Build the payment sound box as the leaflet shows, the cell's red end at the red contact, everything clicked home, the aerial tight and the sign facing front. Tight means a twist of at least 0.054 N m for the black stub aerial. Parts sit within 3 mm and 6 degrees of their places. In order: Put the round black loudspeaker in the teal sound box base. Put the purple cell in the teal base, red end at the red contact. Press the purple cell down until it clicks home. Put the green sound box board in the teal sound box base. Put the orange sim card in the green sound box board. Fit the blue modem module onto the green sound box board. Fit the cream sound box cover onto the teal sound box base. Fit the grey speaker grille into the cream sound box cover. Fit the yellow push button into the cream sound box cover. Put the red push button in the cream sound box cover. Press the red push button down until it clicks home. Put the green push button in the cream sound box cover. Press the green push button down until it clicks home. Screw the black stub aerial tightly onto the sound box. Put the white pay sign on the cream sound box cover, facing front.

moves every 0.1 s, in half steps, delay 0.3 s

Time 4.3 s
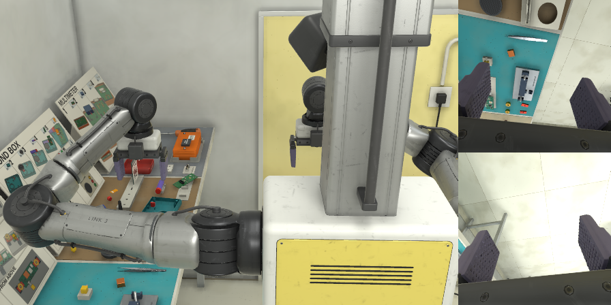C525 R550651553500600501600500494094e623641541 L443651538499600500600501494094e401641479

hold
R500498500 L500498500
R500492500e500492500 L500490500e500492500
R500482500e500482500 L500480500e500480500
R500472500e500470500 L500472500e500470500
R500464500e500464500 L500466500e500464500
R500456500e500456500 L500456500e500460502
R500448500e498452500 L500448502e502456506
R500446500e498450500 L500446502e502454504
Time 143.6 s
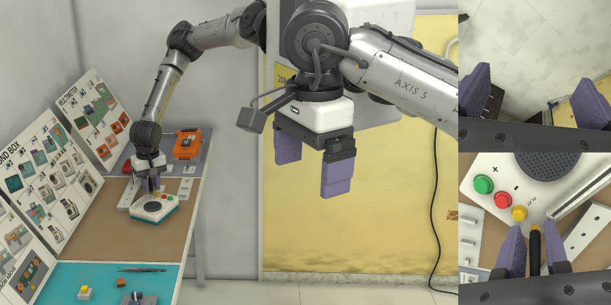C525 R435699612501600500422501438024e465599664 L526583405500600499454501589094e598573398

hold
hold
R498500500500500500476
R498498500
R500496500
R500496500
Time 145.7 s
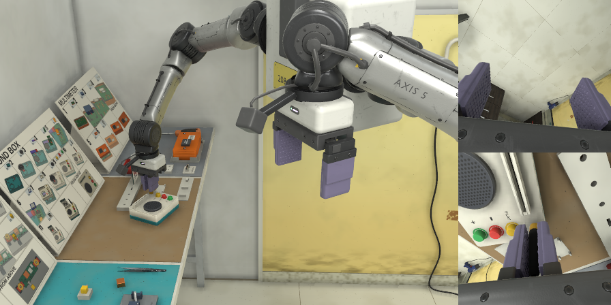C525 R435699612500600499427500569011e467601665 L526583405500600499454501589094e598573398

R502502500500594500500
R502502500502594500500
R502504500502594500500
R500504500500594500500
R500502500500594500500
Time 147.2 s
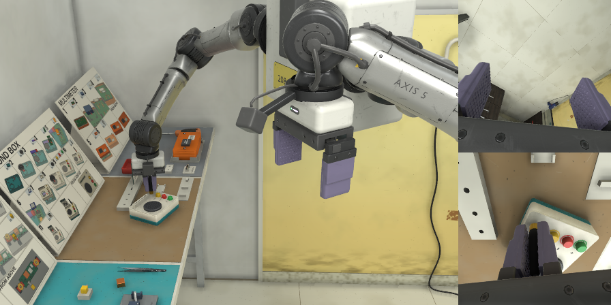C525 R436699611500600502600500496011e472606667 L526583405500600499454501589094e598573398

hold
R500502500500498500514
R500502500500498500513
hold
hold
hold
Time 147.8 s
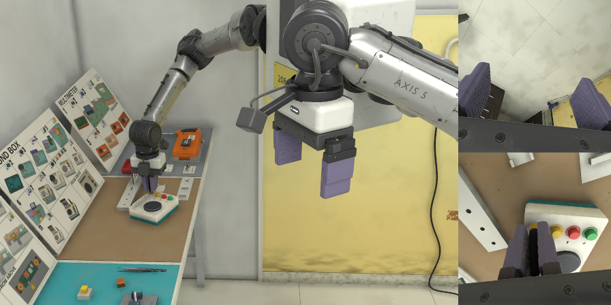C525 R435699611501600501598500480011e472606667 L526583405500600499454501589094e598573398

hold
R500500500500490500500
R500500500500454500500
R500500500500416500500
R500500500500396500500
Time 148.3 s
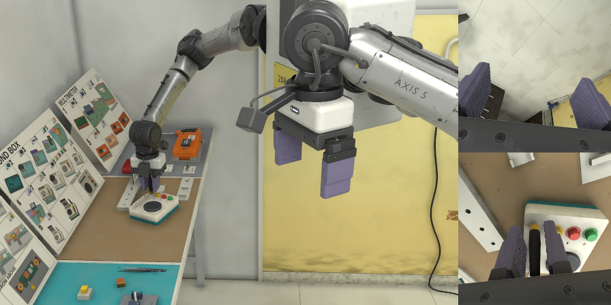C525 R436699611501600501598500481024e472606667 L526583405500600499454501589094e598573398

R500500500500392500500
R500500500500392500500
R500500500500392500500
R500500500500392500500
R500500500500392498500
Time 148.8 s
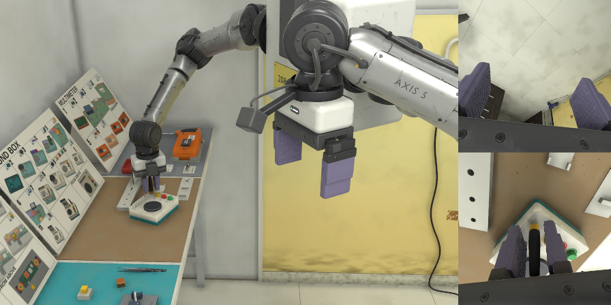C525 R436699612499600502584500555024e471605666 L526583405500600499454501589094e598573398

R500500500500392498500
R500500500500392500500
R500500500500392500500
R500500500500392500500
R500500500500392498500e490492496
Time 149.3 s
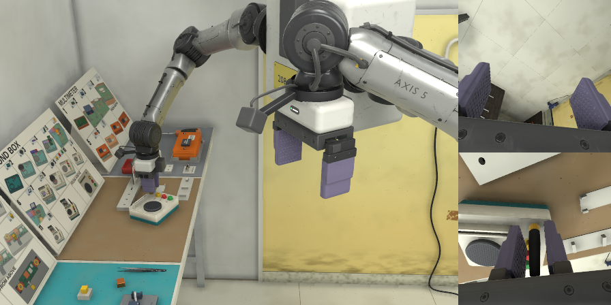C525 R436699612499600501503499600024e469603666 L526583405500600499454501589094e598573398

R500500500500392498500
R500500498500392500500
R500500500500392500500
R500500500500392500500
R500498500500392498500
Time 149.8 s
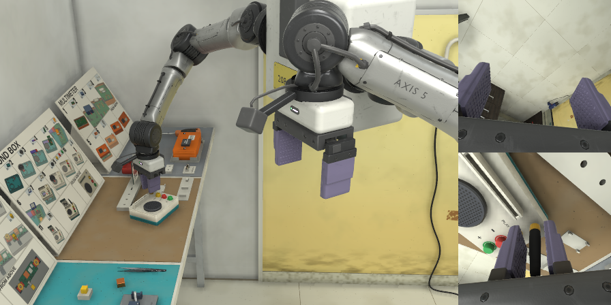C525 R435699612500600499415500552024e467602665 L526583405500600499454501589094e598573398

R500500500500392498500
R500500500500392500500
R500500500498392500500
R500500500498402500500
R498500500500438500500
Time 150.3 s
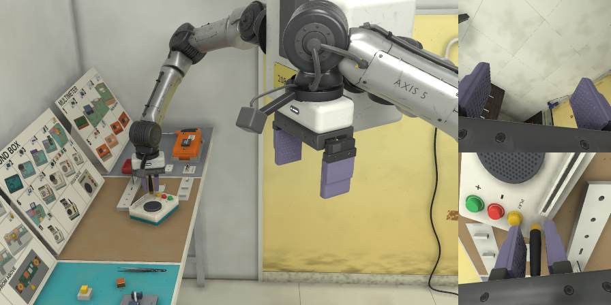C525 R435699612501600500408501460024e466601665 L526583405500600499454501589094e598573398

hold
hold
R500500500500500500476
hold
R502498500
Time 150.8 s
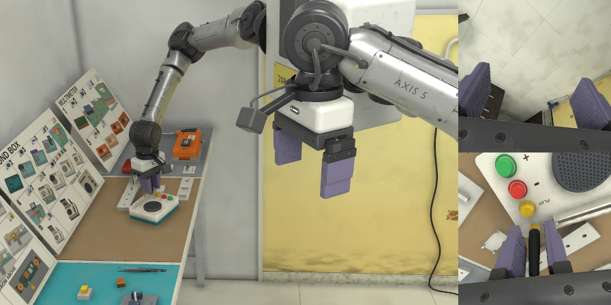C525 R435699611501600500436501423024e466600665 L526583405500600499454501589094e598573398

R502496500
hold
R500498500500524500500
R498500500500560500500
R500502500500586500500
R500502500500594500500
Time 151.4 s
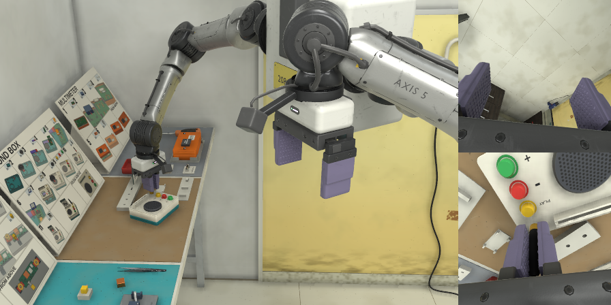C525 R435699612501600500432501427011e466600665 L526583405500600499454501589094e598573398

R500502500500594500500
R500504500500594500500
R500504500500596500500
R500502500500594500500
R502502500502594500500
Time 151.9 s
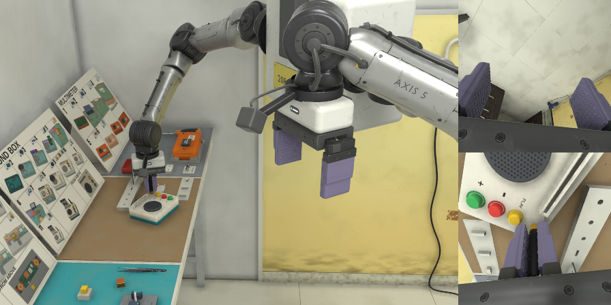C525 R435699612500600499400501506011e467601665 L526583405500600499454501589094e598573398

R502504500502594500500
R502504500500596500500
R502502500500594500500
R502502500502594500500
R502504498502594500500
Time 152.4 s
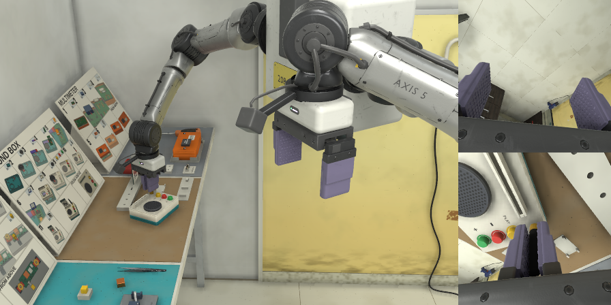C525 R435699612499600499432500573011e469602666 L526583405500600499454501589094e598573398

R502504498500596500500
R502504498500596500500
R502502498500588500500
R502502498500574500500
R502504498500564500500
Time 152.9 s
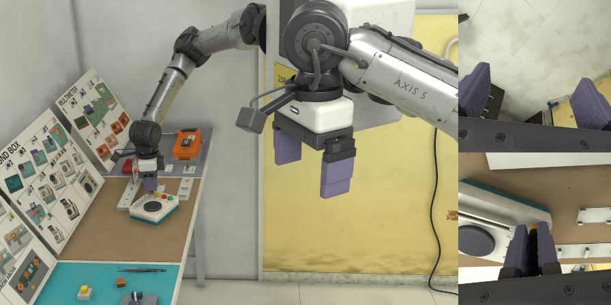C525 R436699612499600501517500598011e470604666 L526583405500600499454501589094e598573398

R502504498500560500500
R500502498500560500500
R500502498502560500500
R500504498502550500500
R500500500500478500500
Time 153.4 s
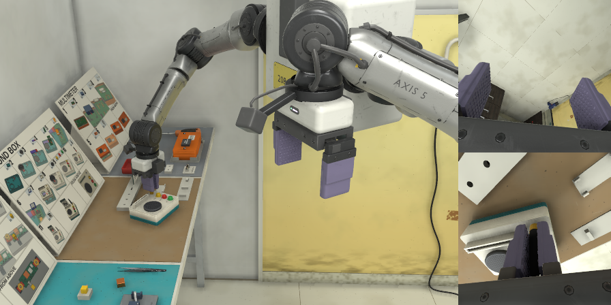C525 R436699612499600501564500577011e472605667 L526583405500600499454501589094e598573398

hold
hold
hold
hold
R500502500500506500500
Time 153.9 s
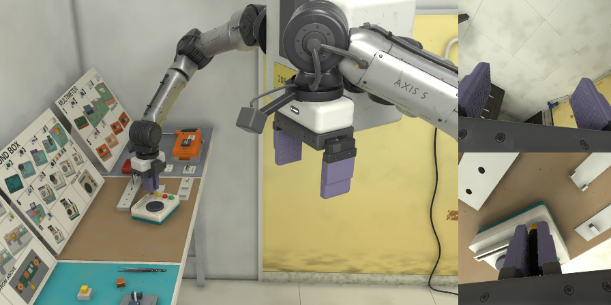C525 R436699612499600501565500576011e472606667 L526583405500600499454501589094e598573398

R500504500500514500500
R500504500500518500500
R500504500500518500500
R500502500500516500500
R500502500500516500500
R500502500500512500500
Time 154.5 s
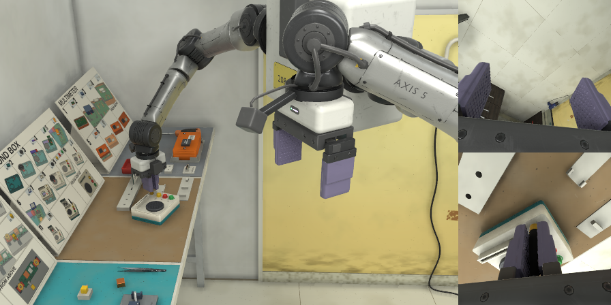C525 R436699612500600501573500568011e472606667 L526583405500600499454501589094e598573398

hold
hold
R502504500500504500500
R502504500500508500500
R502504500500510500500
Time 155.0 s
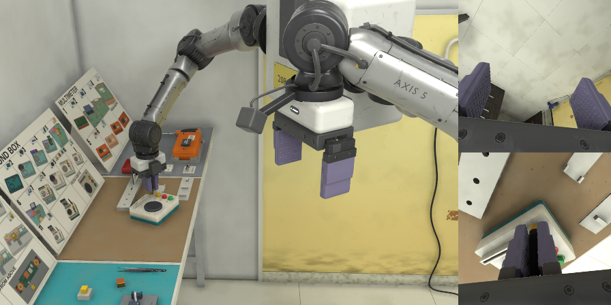C525 R436699612499600501577500564011e472606667 L526583405500600499454501589094e598573398

R500504500500510500500
R500504500500508500500
R500504500500504500515
R500504500500502500513
hold
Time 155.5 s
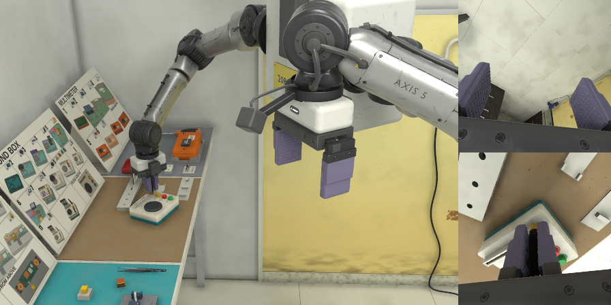C525 R436699612499600501581500558011e472606667 L526583405500600499454501589094e598573398

R500504500500500500500
hold
hold
R500494500
R500474500
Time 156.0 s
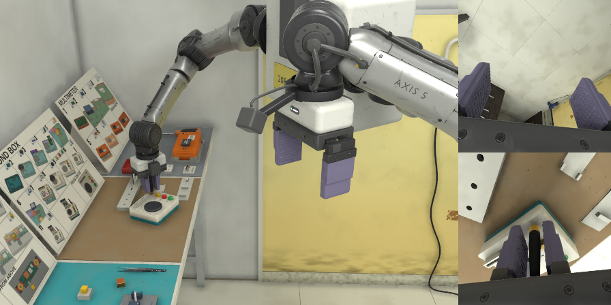C525 R436700612500600501581500558024e472607667 L526583405500600499454501589094e598573398

R500452500
R498428500
R496416502500502500493
R490412512500506500500
R484422526500514498500
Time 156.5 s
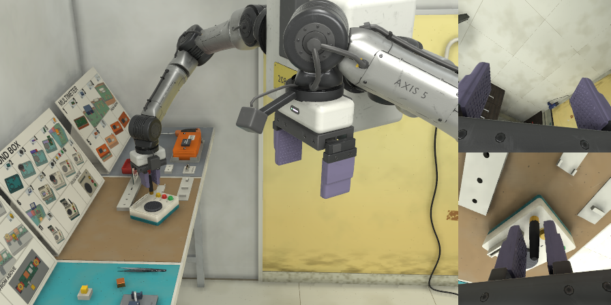C525 R436689611499600501582500558024e472600669 L526583405500600499454501589094e598573398

R471454552500530498500
R459490573500544500500
R451518587500552500500
R451532589500554500500
R453536589500554500500
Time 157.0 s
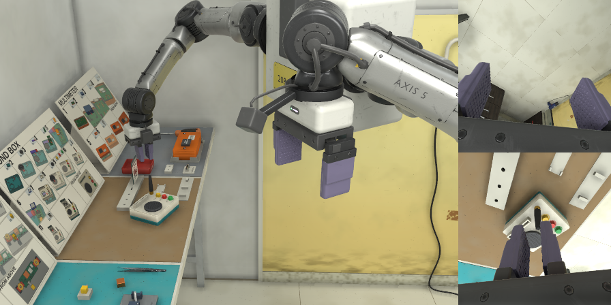C525 R430676621500600501591500541017e472583673 L526583405500600499454501589094e598573398

R457536585500550500500
R467536567500536502500
R479534542500522502500
R492522518500510500500
hold
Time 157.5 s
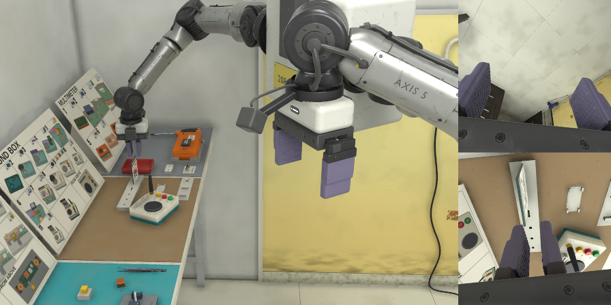C525 R418686644500600501600500497017e472585673 L526583405500600499454501589094e598573398

hold
R500500498
hold
hold
hold
hold
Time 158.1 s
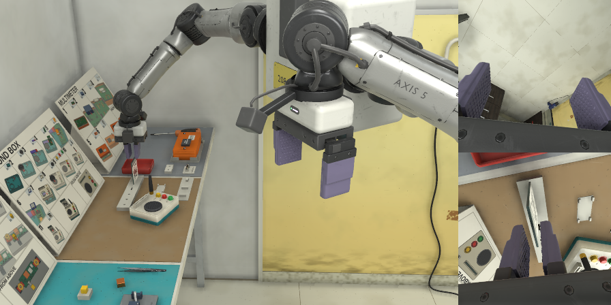C525 R418687645500600501600500494017e472588673 L526583405500600499454501589094e598573398

hold
R498518502
R498534504502500500500
R500542502
R500538502
R498536502
R500534500
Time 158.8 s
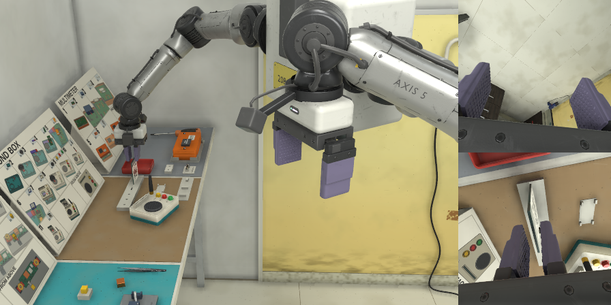C525 R417692645500600501600500494017e472593671 L526583405500600499454501589094e598573398

R500532500
R500528500
R500518500
hold
hold
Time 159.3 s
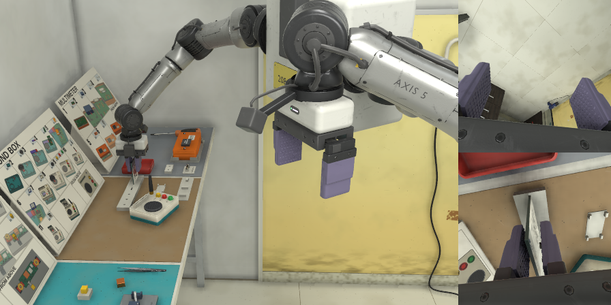C525 R417701645501600501600500494017e472601669 L526583405500600499454501589094e598573398

R500498500500500500483
hold
hold
hold
hold
hold
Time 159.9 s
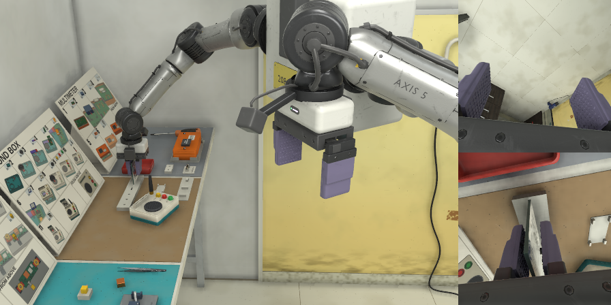C525 R417702645500600501600500494017e473601669 L526583405500600499454501589094e598573398

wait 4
R500500502
hold
hold
hold
R500478500
R502454498
R506438482500504500500
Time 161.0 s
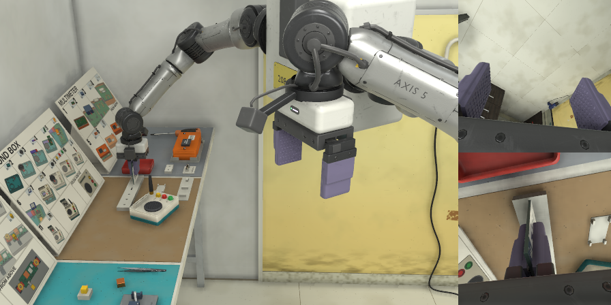C525 R417702645500600501600500494002e473601669 L526583405500600499454501589094e598573398

R511442460500510500500
R519460428500518500500
R522478410500522500500
R524488400500524500500
R526490400500524500500
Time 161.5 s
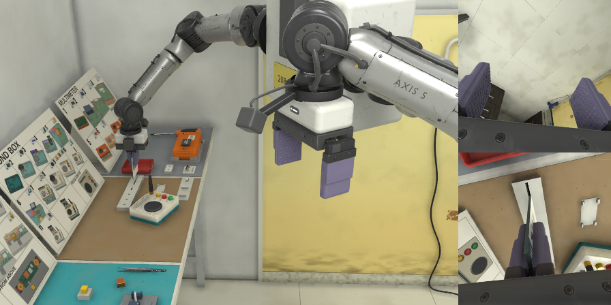C525 R419690640500600502599500489002e472592672 L526583405500600499454501589094e598573398

R526490402500524498500e490536482
R524490404498524498500
R519492418500520500500
R517494434500514500500e514568480
R513494446500512500500e544600479
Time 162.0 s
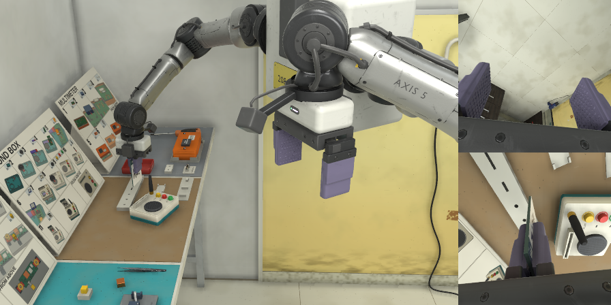C525 R425687615501600502595500468002e470600668 L526583405500600499454501589094e598573398

R515500456500512500500e554608475
R513512468500510500500e542586471
R508518478500506500500e528560474
R502514490e518538482
R500508496e512522490
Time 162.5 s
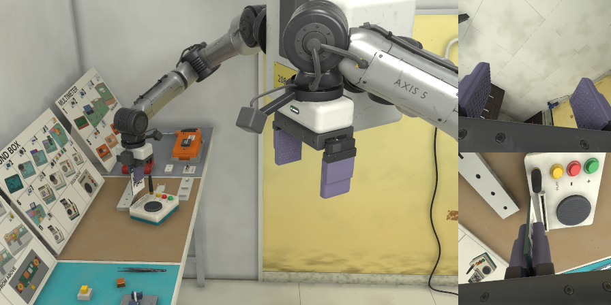C525 R429686599501600501590500456002e478622662 L526583405500600499454501589094e598573398

hold
hold
hold
R500504500
R502510500e510514494
